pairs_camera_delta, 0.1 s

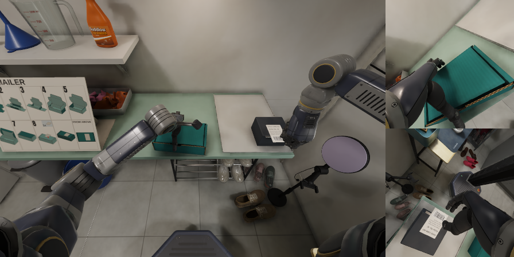R 339 17 534, 1 19 98, -1 98 -19, 30, tips 15 24 124, 24 69 125, 6 69 125, -10 41 66, -21 39 60. L -63 28 655, 0 66 76, -11 75 -65, 96, tips 15 36 106, 21 -130 107, 4 -131 108, -12 -131 105, -31 -125 83. Base. Head 0 49. Camera 560, 0 -66 -75

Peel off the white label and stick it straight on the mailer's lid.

R: position x=+0 y=+0 z=+1 grip=-1 thumb thumb_x=+0 thumb_y=+0 thumb_z=+0 index index_x=+0 index_y=+0 index_z=+0 middle middle_x=+0 middle_y=+0 middle_z=-1 ring ring_x=+0 ring_y=+0 ring_z=-1 little little_x=+0 little_y=+0 little_z=+0 | L: position x=+0 y=+0 z=+0 thumb thumb_x=+0 thumb_y=-1 thumb_z=+2 index index_x=+0 index_y=+2 index_z=+2 middle middle_x=+0 middle_y=+2 middle_z=+2 ring ring_x=+0 ring_y=+2 ring_z=+2 little little_x=+1 little_y=+1 little_z=+2 | base forward=+0 left=+0 turn_left=+0.0
